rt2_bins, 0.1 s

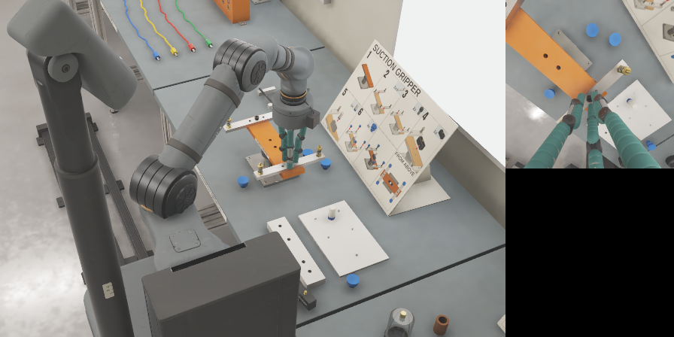R 442 -409 119, 0 -1 -100, -5 -100 1, 21. Base. Camera -695 229 1273, 67 -31 -67, -42 -91 0

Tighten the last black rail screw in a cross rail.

0 127 128 134 128 128 128 214 128 128 128
